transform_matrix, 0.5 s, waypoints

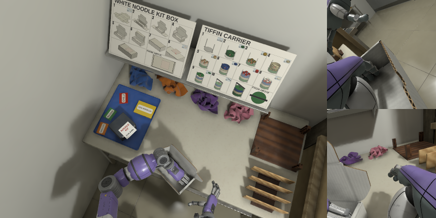R 486 -44 896, 28 65 -71, 93 -36 4, 96, tips 14 -37 107, 21 130 107, 4 130 108, -12 131 105. L 510 108 810, 12 -4 -99, 23 97 -2, 96, tips 13 20 118, 21 -114 120, 3 -110 120, -12 -115 116. Base. Camera 276 47 2332, 33 20 -92, 50 -86 -1
right matrix: 0.225 0.933 0.282 0.486 0.670 -0.358 0.650 -0.044 0.707 0.042 -0.706 0.896; gripper: 0.096; thumb: 0.014 -0.037 0.107; index: 0.021 0.130 0.107; middle: 0.004 0.130 0.108; ring: -0.012 0.131 0.105
left matrix: -0.967 0.226 0.115 0.510 0.222 0.974 -0.043 0.108 -0.122 -0.016 -0.992 0.810; gripper: 0.096; thumb: 0.013 0.020 0.118; index: 0.021 -0.114 0.120; middle: 0.003 -0.110 0.120; ring: -0.012 -0.115 0.116
base: 0.000 0.000 0.000

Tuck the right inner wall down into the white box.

right matrix: 0.009 1.000 0.020 0.474 0.503 -0.022 0.864 -0.024 0.864 0.003 -0.503 0.914; thumb: 0.015 -0.037 0.106; ring: -0.012 0.131 0.104
left matrix: -0.967 0.232 0.104 0.508 0.230 0.973 -0.028 0.108 -0.107 -0.003 -0.994 0.797; thumb: 0.015 0.020 0.119; index: 0.021 -0.114 0.119; middle: 0.004 -0.114 0.120
